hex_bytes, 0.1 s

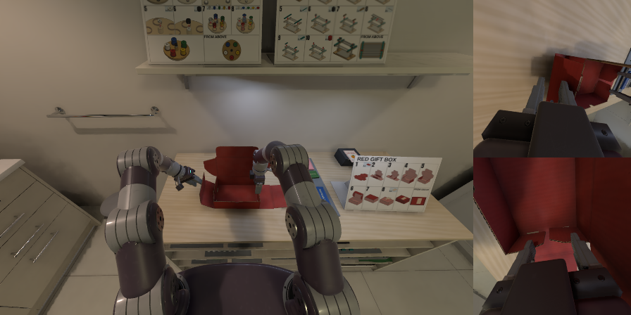R 114 713 521, 1 100 1, -2 -1 100, 69. L -215 700 531, 49 85 18, 87 -50 0, 30. Base. Camera 801, 0 69 72, 100 0 0

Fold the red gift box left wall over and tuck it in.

8008008008008008004107F687A830800800800422800800800
